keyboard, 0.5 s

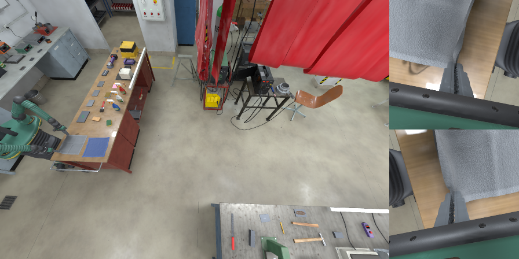R -1720 1641 560, 4 98 20, 100 -3 -4, 5. L -1712 1640 808, 3 98 -20, -100 4 4, 4. Base. Camera 1745, 2 88 48, 100 -2 0

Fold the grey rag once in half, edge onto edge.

R> a32 f6 w1 j1 z31 L> a32 f6 w1 j1 z32
